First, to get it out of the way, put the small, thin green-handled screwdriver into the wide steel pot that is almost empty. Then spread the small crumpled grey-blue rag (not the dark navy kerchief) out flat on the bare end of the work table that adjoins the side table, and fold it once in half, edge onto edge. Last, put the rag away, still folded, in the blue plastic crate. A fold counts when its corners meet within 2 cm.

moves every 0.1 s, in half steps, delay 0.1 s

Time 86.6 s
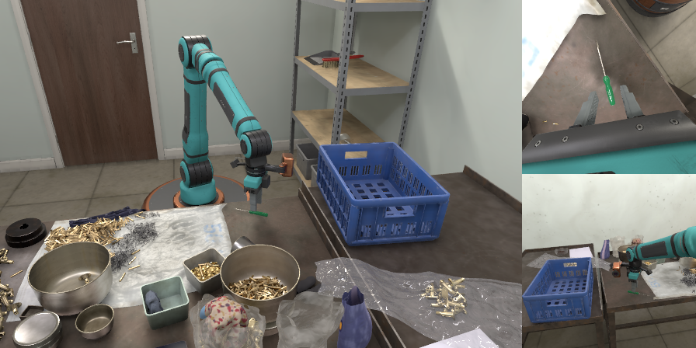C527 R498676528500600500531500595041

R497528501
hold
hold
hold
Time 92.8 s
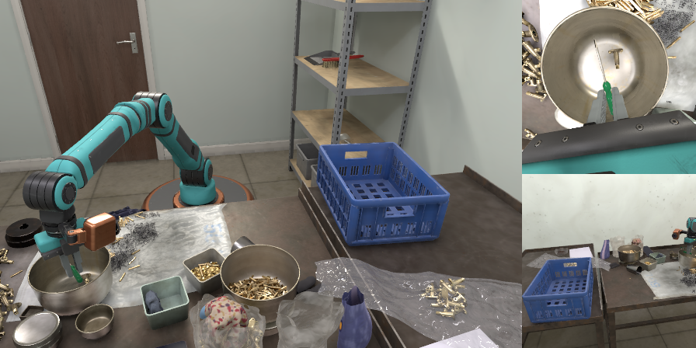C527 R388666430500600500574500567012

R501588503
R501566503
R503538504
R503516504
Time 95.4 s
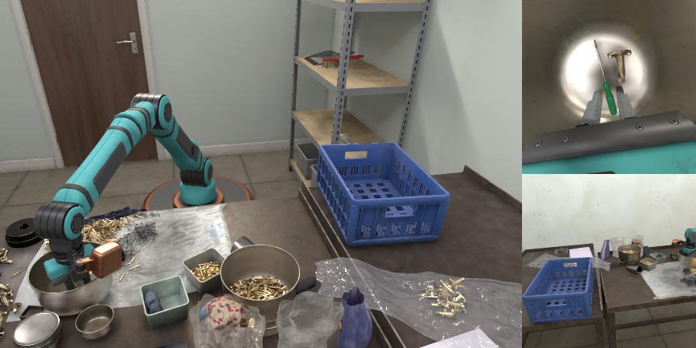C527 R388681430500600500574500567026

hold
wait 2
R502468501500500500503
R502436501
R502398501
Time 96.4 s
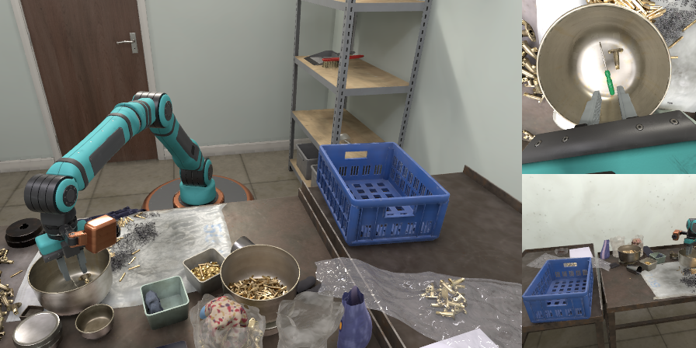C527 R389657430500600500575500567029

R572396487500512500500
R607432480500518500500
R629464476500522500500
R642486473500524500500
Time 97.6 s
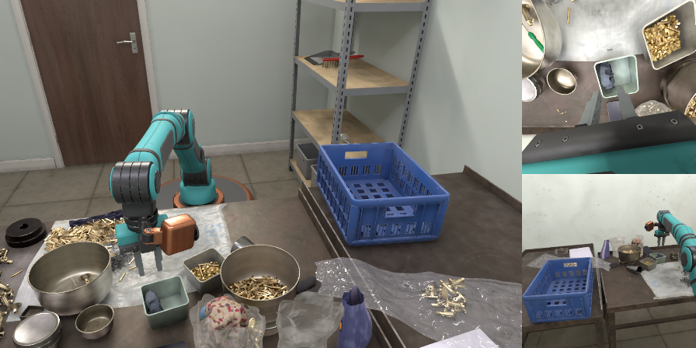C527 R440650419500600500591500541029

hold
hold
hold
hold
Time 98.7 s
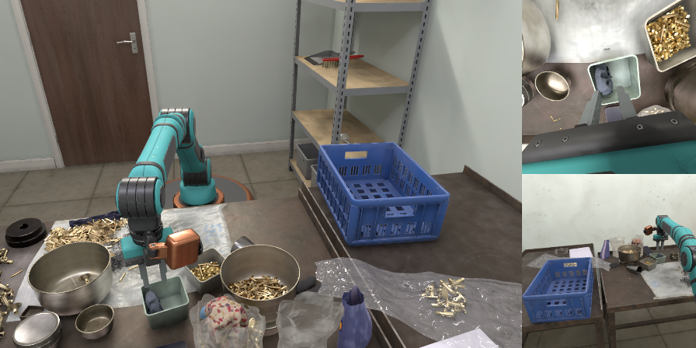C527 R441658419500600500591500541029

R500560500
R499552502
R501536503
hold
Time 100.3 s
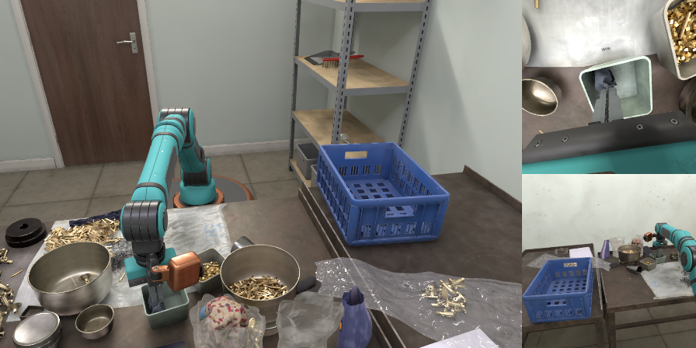C527 R441671418500600500592500540002

R499466502
R499434502
R501396503
R502372505500498500500
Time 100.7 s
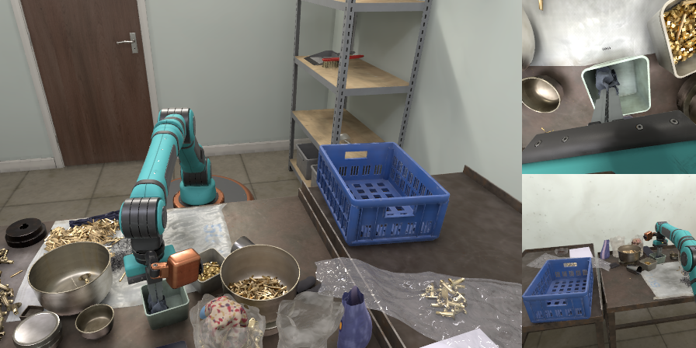C527 R441668418500600500592500540002

R509362518500494500500
R518366534501484503500
R536394566502454505500
R551426593504424509500
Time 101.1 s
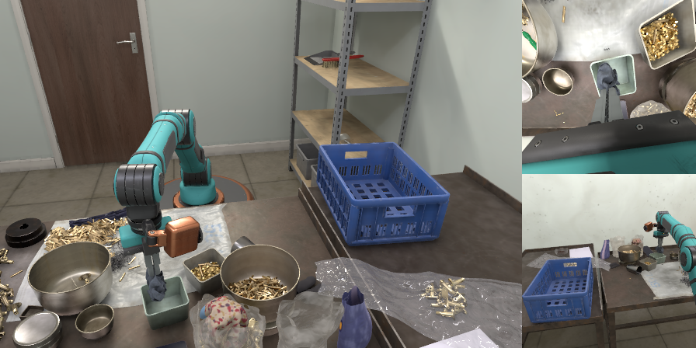C527 R442647420500600500590500543002

R562460617508402511500
R567476628510396512500
R570486632510394512500
R571488633510394512500
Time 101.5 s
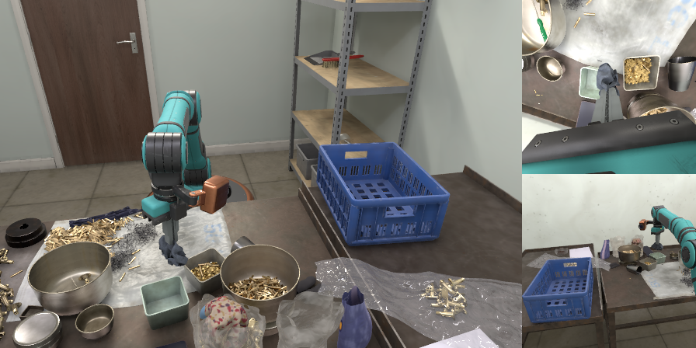C527 R452638438493600502555503583002

R570490630508394511500
R572492631510396512500
R570496630513398514500
R570502630518400518500
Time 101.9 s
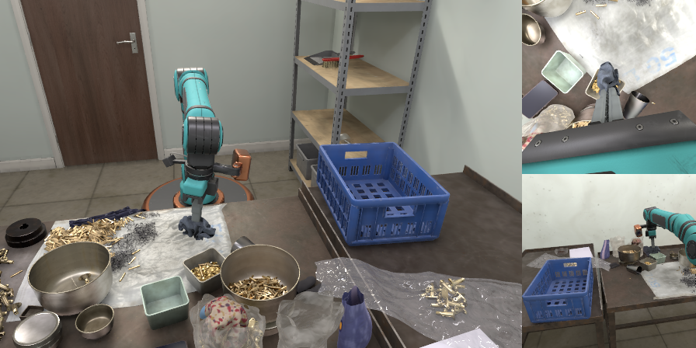C527 R463637457486599500505501600002

R571512629527404523500
R571520629533408528500
R570524628537410533500
R570526626538410535500
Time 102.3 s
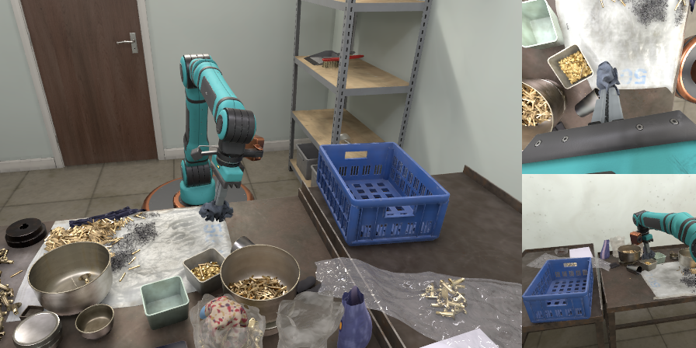C527 R475639477474597501453487587003

R569526625539410538500
R571526621537412537500
R571526621537412537500
R571528617537414537500
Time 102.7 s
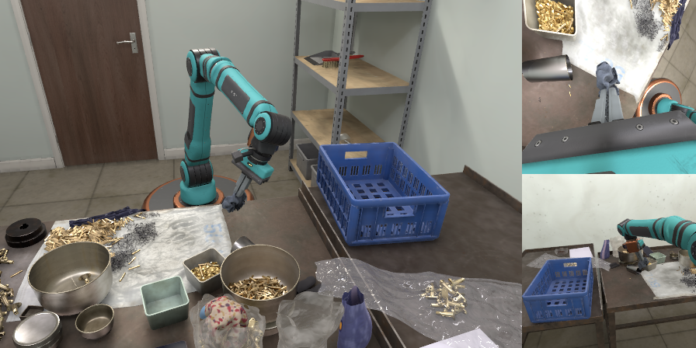C527 R488644500452588501421456542003

R568544609535418536500
R562564594530430533500
R548590565519452528500
R535606538510476521500
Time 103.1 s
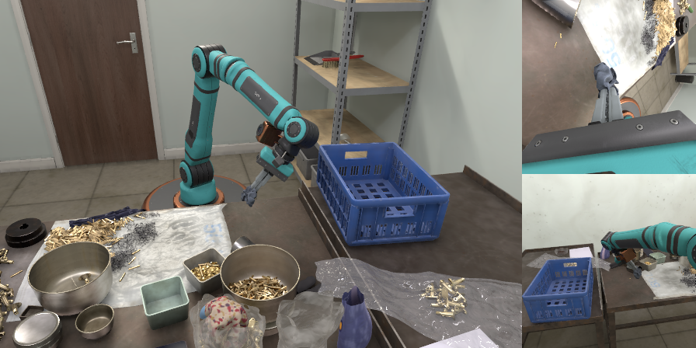C527 R499652516437577492423436496002

R527606518504492509500
R525598508504498497500
R534580508503500486500
R545564509504500475500
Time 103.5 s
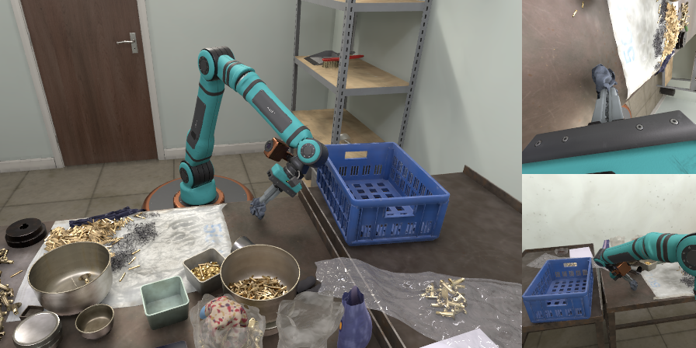C527 R504667520432573490428432489002

R561548513505500469500
R570532513506500462500
R576518514506500458500
R579510513507500456500
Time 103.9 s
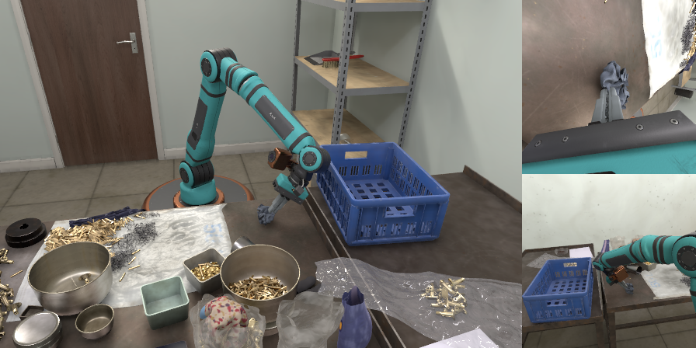C527 R513677521444582492419443488002

R580504514507500456500
R580500514508500459500
R576498514506500462500
R568496512506500467500
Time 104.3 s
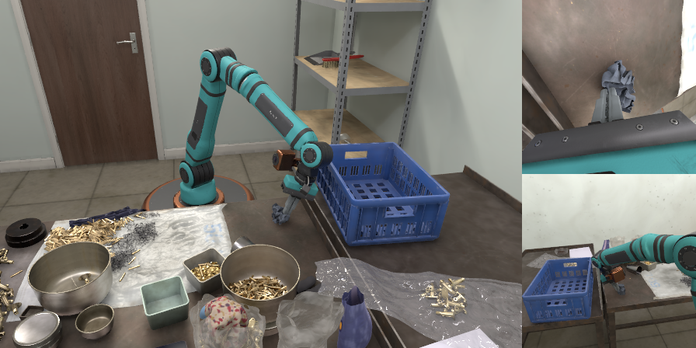C527 R526679523464593495408464486002

R547496508504500475500
hold
R507496504
R501496503
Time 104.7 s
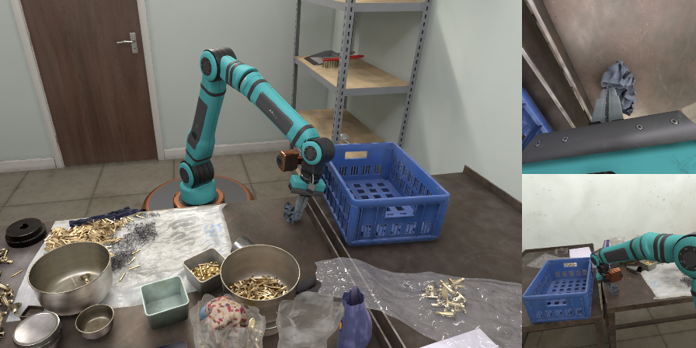C527 R535679524478598497404478485002

hold
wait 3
R496498500
hold
hold
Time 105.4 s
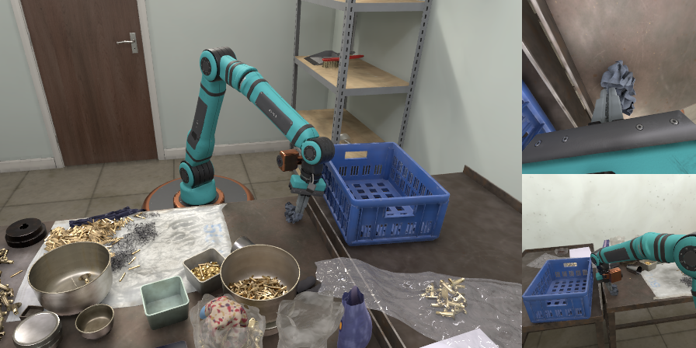C527 R535679524479598497403479485002

hold
hold
R497496501500500500514
hold
hold
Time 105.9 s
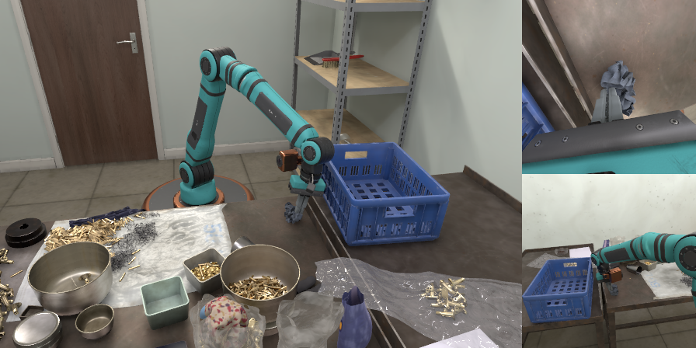C527 R535679524479598497403479485005

hold
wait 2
R501478503
R504460502
R504442502500500496500
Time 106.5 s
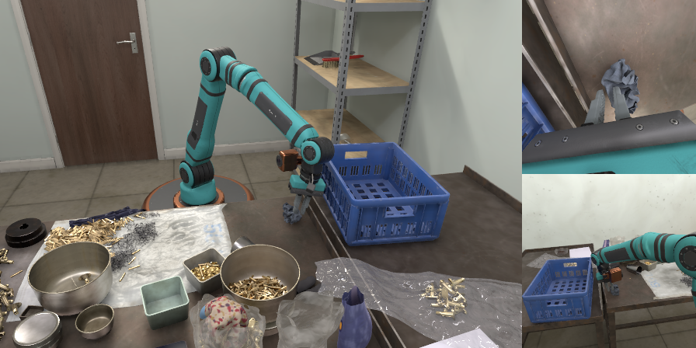C527 R535678524479598497403479485016

R497436501501500489500
R481436497505500473500
R461442493508500459500
R436466490508500448500
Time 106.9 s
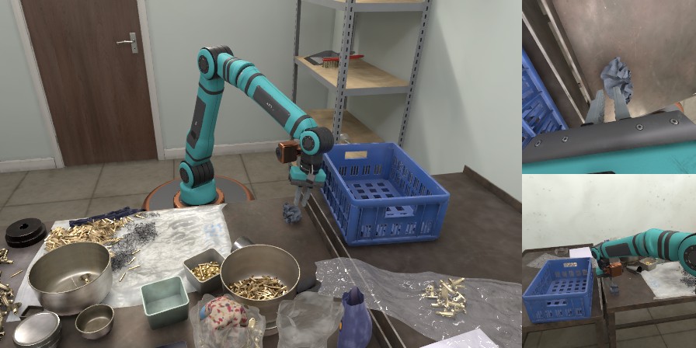C527 R535669524484599498402484485016

R419496488509500444500
R417516487508500450500
R428520488506500458500
R453512492503500472500
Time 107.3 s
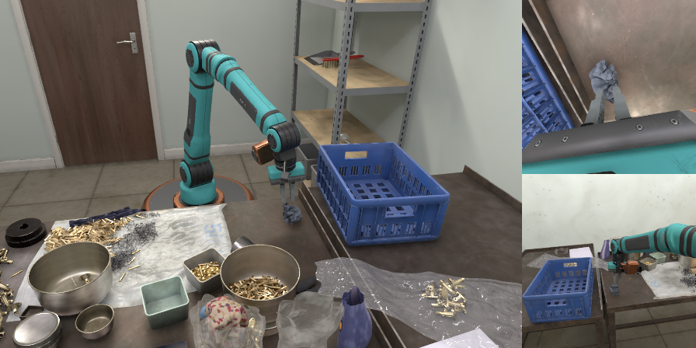C527 R524667522513599503402514485016

R475504496
hold
hold
hold
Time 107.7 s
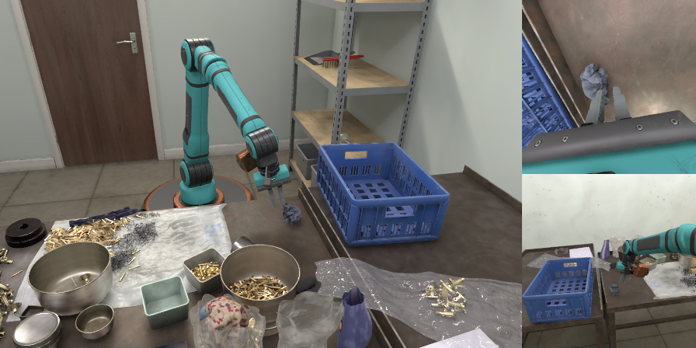C527 R518669521525597504405526485016

R495522502500500500484
R495544502
R499558502
R509554505
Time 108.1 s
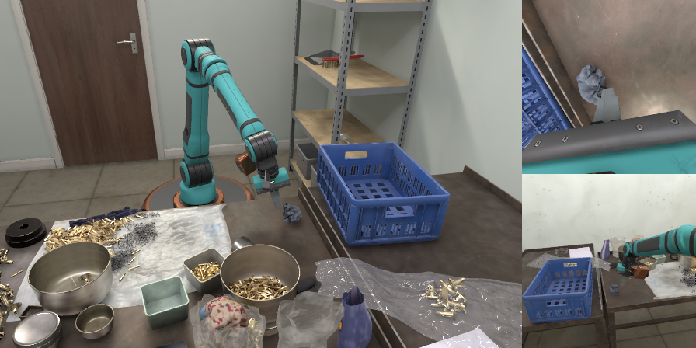C527 R518674521525597504405526485000

R521534506
R529518508
R536506509
R539500511
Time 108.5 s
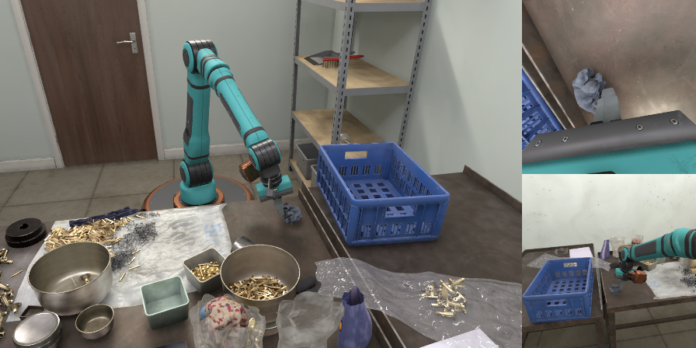C527 R522679522525597504404526485000

R539498511
R540498509
R540498509
R540498509
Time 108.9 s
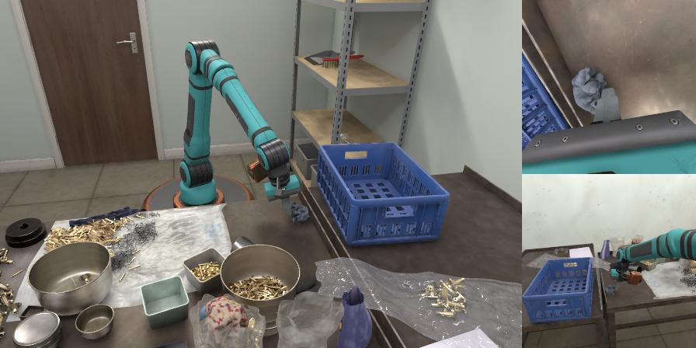C527 R529679524525597504404525485000

R537498510
R535498511
R525498508
hold
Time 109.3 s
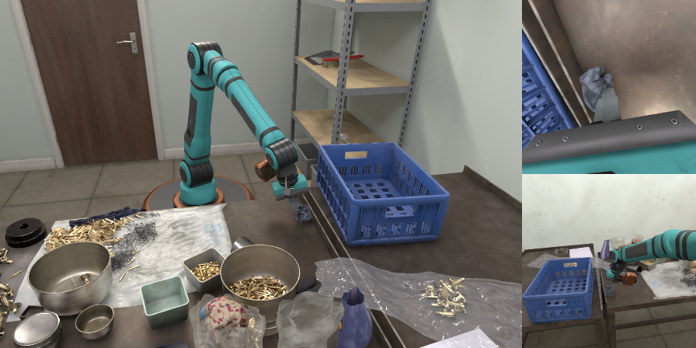C527 R535679525525597504404525485000

hold
hold
R499504502
R497510501
R497516501
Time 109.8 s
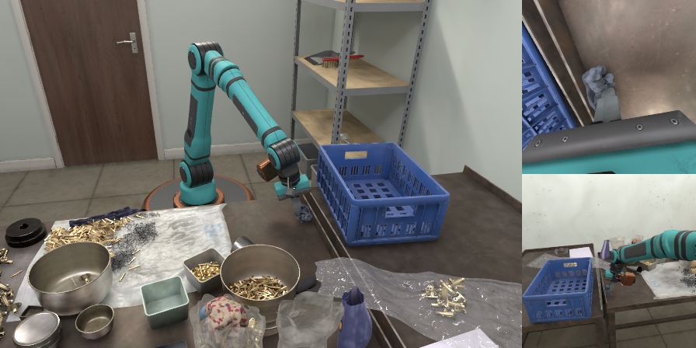C527 R535680525525597504404526485000

R497516501
R499512502
hold
hold
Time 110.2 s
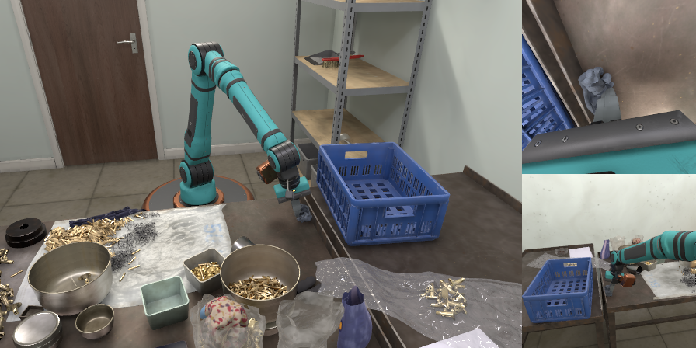C527 R535682525525597504405526485000

hold
R475506496
R449506490501502503500
R425506484
R415506481500502504500
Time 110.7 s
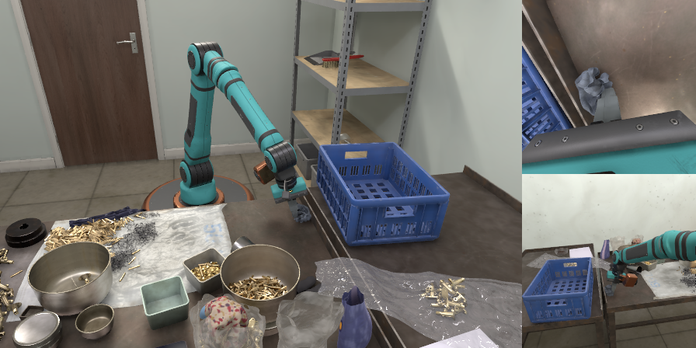C527 R529682524525597504404525486000

R412506482499502506500
R411506481
R409506480499502506500
R409506480499504506500
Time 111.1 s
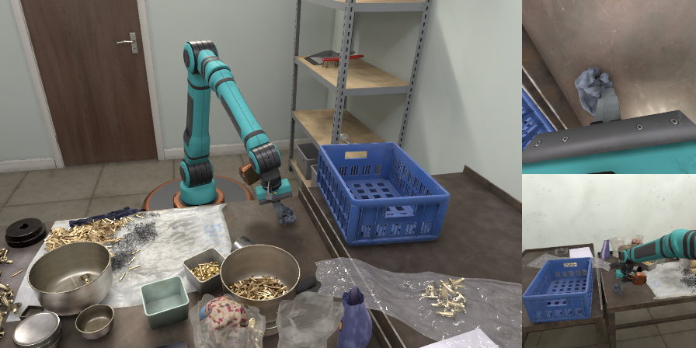C527 R516682521523597504404523487000

R409506480
R411506481499502506500
R419506483499502506500
R433506486
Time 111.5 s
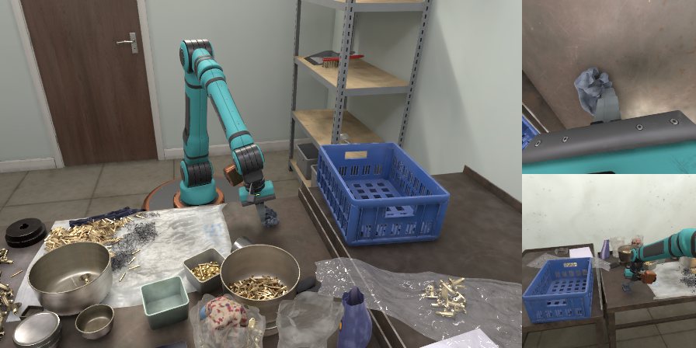C527 R503682518521598503403521488000

R457506492
R477506497
hold
hold
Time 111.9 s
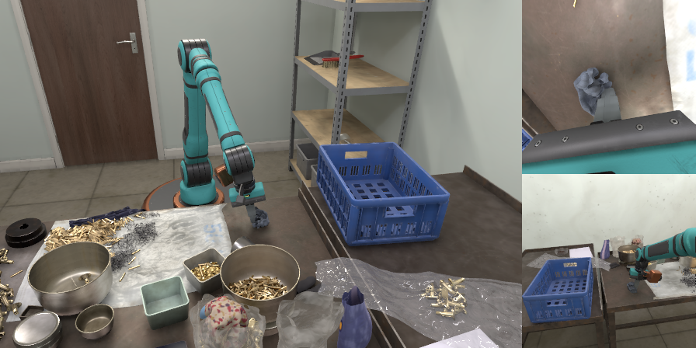C527 R497682516519598503403520489000

hold
R497506501499500506500
R497504501496500512500
hold
R499504502
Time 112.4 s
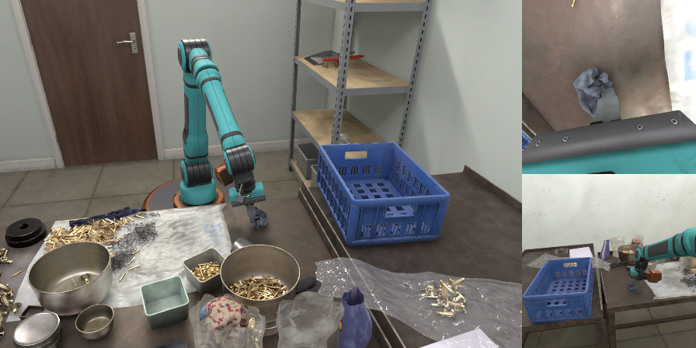C527 R496682516516599503402516489000

hold
hold
R529504506498500513540
R558504509496500521540
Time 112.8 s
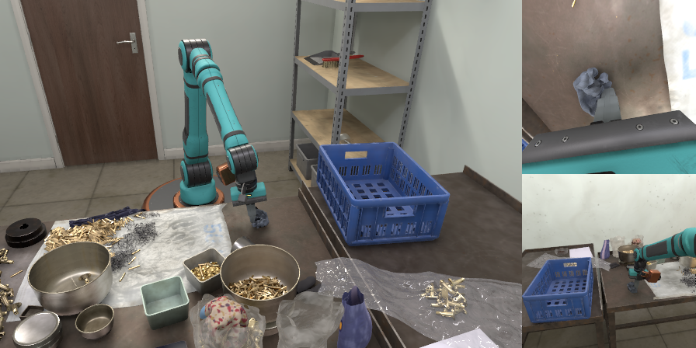C527 R496682516514599502402514489000

R571506511497500523540
R561508509498500517540
R541508508499500511540
R522506505498500504530
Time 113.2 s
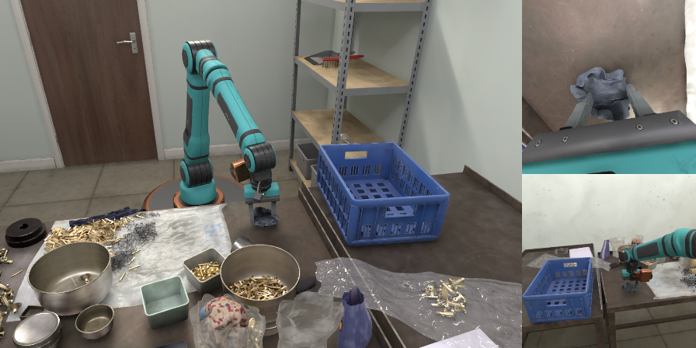C527 R506682517502600501401502489081

R510506503
hold
hold
R502474501
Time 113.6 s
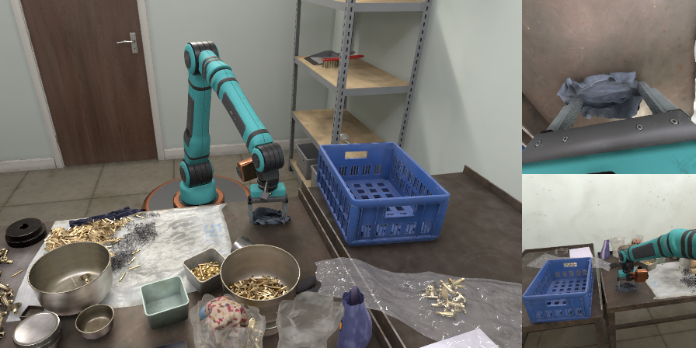C527 R508682518500600500401500489100

R501444503501504498500
R499422502501524498500
R494420504500550500500
R492436503500580500500
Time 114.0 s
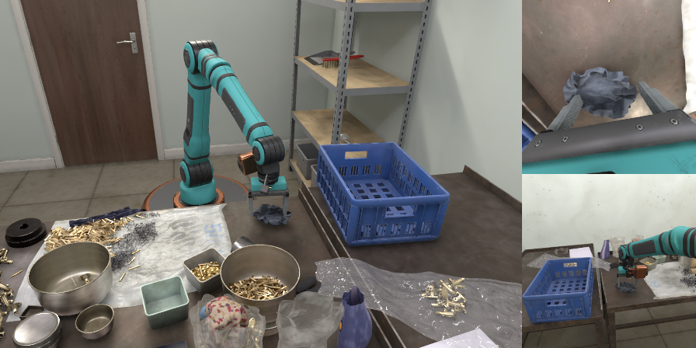C527 R509673518501600500400501499100

R492454503500602500500
R493466501500616500500
R493470501500622500500
R492472503500624500500
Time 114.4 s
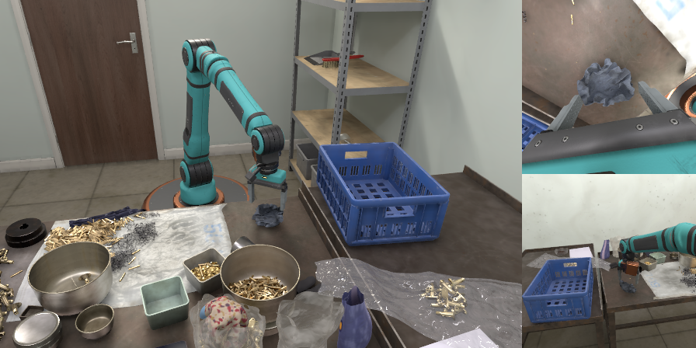C527 R508666518500600500417500556100

R491472504500620500500
R491476504500608500500
R492478503500590500500
R495484502500560500500
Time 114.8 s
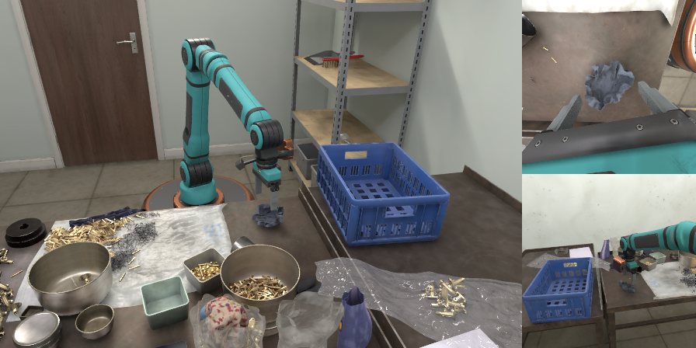C527 R506663518500600500467500594100

hold
hold
hold
hold
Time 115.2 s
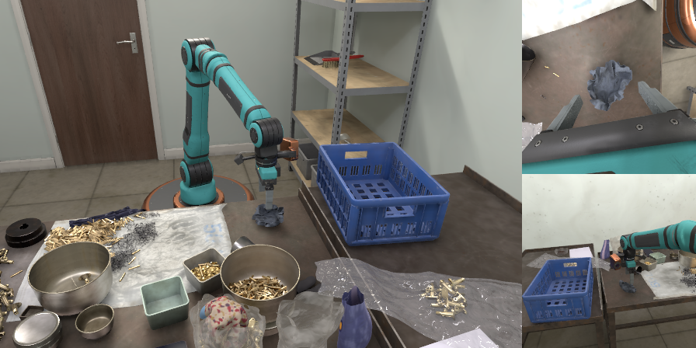C527 R506662518500600500480500598100

R503504499499476497460
R507510499499448497460
R513518497499418497460
R517524497498398499460
R517526497496392498460
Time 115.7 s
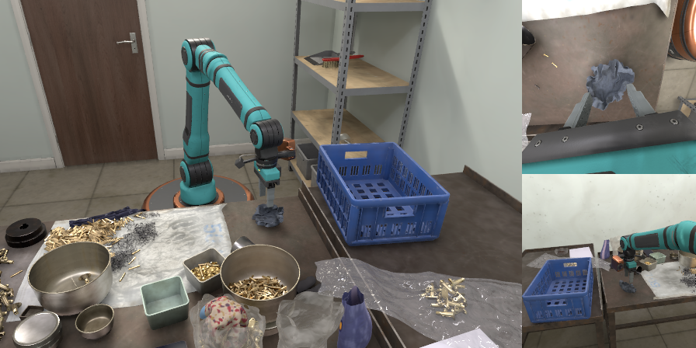C527 R508664518501600500452501588044

R515528497496396498475
R510536498498422499500
R507546499500450500500
R504558500
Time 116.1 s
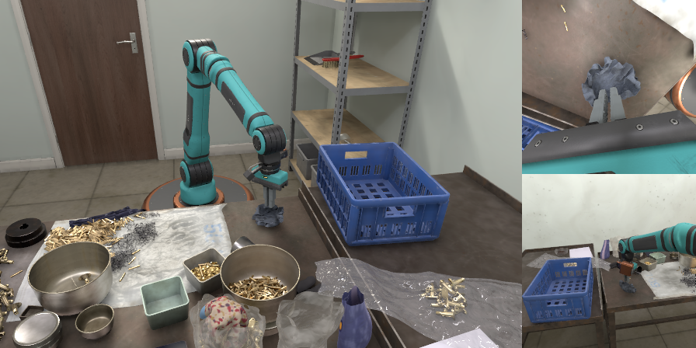C527 R510669517502600499414502551007

R502562501
R500560500
R497554501
R497536501498500499500
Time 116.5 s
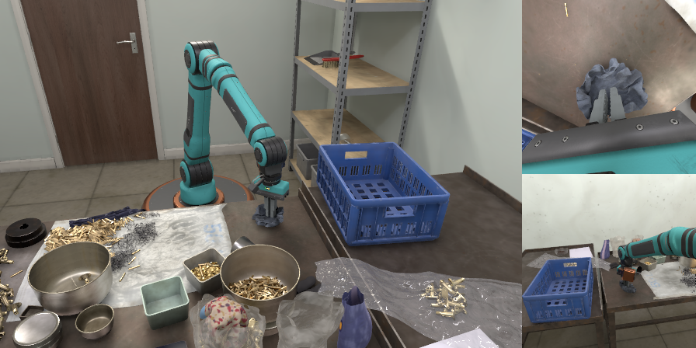C527 R511678517502600499411502545007

hold
R499504502498500499497
hold
R500504500500500500508
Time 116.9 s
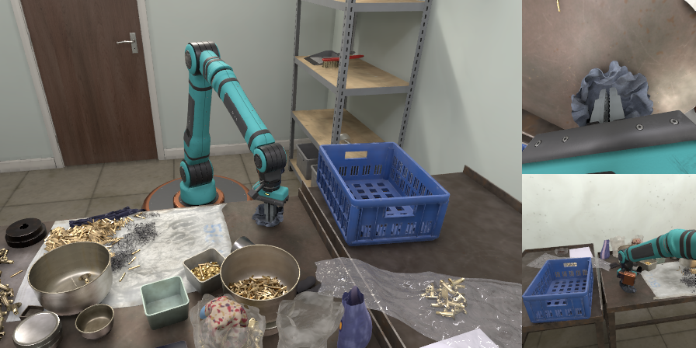C527 R511682517502600499411503545000

hold
hold
hold
hold
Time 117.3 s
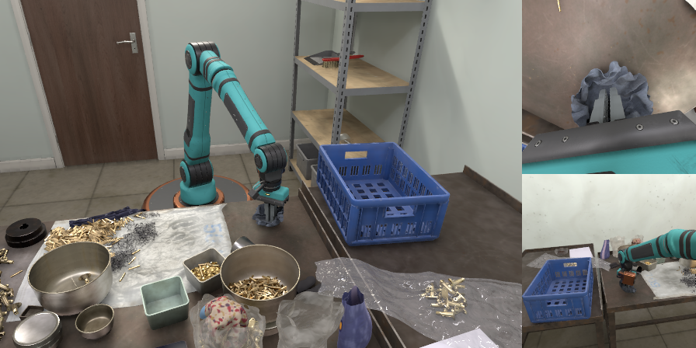C527 R511682517502600499411502545006

R524504492500500500540
R547504483502500501540
R557504482502500501540
R548504486502500501540
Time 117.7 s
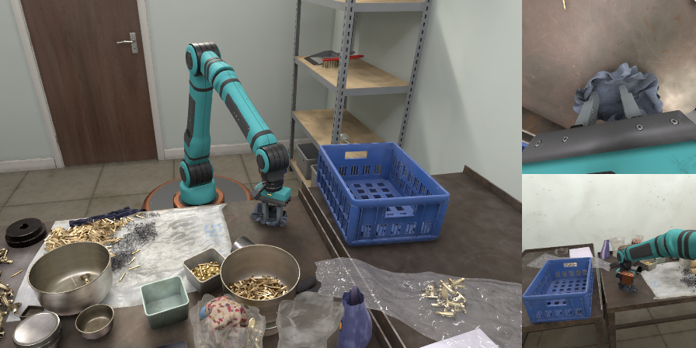C527 R514682516502600499411502545046

R529504497500500500533
R512502504
hold
hold
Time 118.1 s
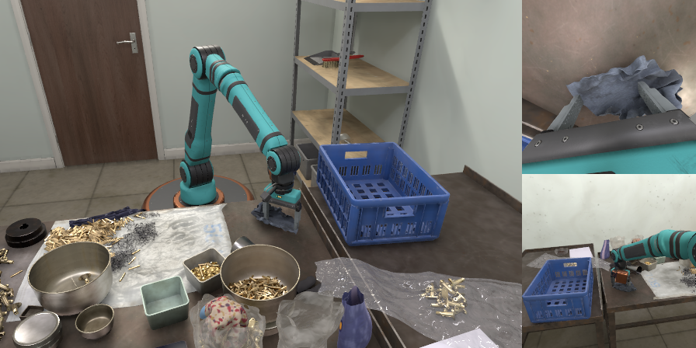C527 R520682514500600500411500545099

hold
hold
hold
R498476504
R494446504
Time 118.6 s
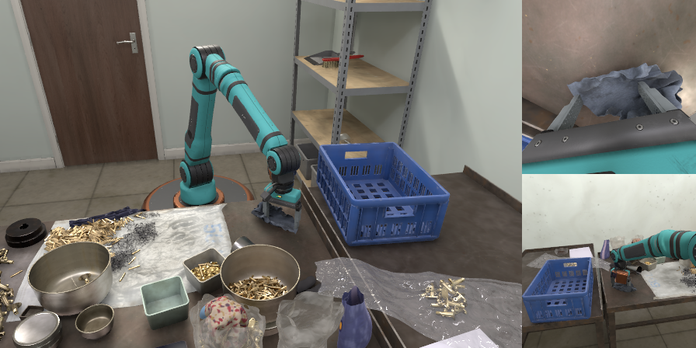C527 R520682514500600500411500545099

R478416504
R456400507500500500500
R440408508
R436426508
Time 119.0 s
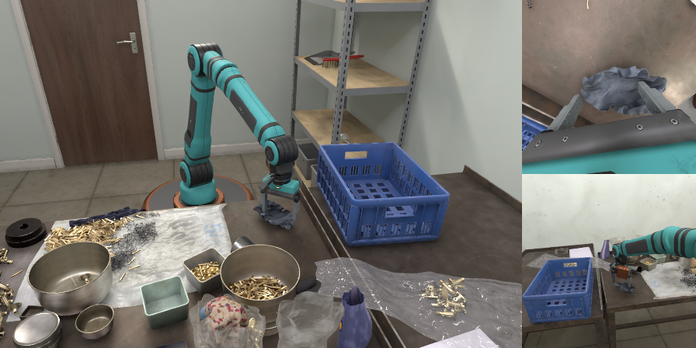C527 R517672515501600500411501545100

R452454507
R471476503
hold
hold
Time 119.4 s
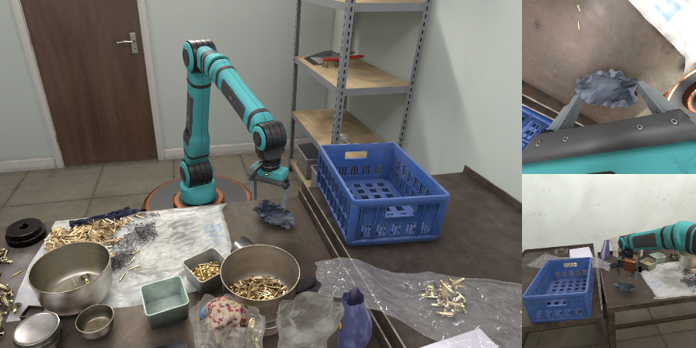C527 R509663516500600500411501545100

hold
hold
hold
hold
R510514521501518503460
